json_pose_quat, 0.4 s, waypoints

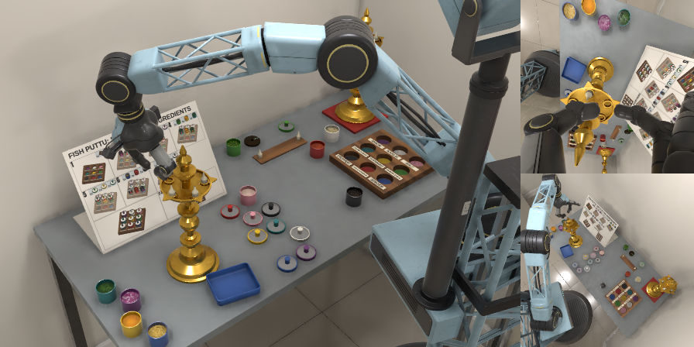R 404 704 344, 10 -18 -98, 85 53 -1, 21, tips 0 -23 158, 30 125 157, 0 21 160, -30 124 157. Base. Camera -792 842 1284, 74 -25 -63, -32 -95 0
{"arm": {"position": [0.404, 0.704, 0.344], "rotation": [0.085, 0.483, 0.870, -0.055], "gripper": 0.021, "thumb": [0.000, -0.023, 0.158], "index": [0.030, 0.125, 0.157], "middle": [0.000, 0.021, 0.160], "ring": [-0.030, 0.124, 0.157]}, "base": [0.000, 0.000, 0.000]}

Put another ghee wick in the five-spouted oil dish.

{"arm": {"position": [0.496, 0.690, 0.359], "rotation": [0.080, 0.558, 0.824, -0.063], "gripper": 0.020, "thumb": [0.000, -0.024, 0.158]}}
